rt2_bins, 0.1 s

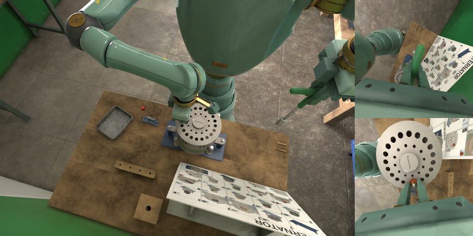R 403 -75 970, 0 0 -100, 100 5 0, 18. L 359 219 1171, 0 -1 -100, 97 23 0, 14. Base. Camera 675 -20 1574, -40 -11 -91, -28 96 0

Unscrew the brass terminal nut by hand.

0 128 129 128 128 128 129 255 128 128 128 128 128 128 255 128 128 128
